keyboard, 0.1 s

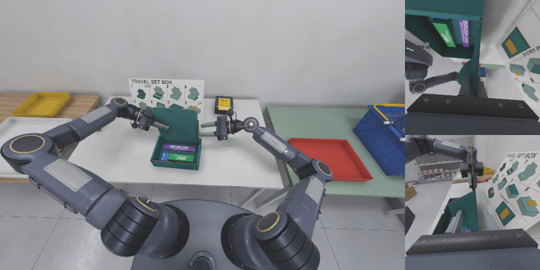R 1 545 433, -96 27 9, 9 0 100, 46. L -177 542 457, 88 47 -9, 10 0 99, 11. Base. Camera 710, 0 80 59, 100 0 0

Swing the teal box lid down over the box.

R> a4 x1 L> x2
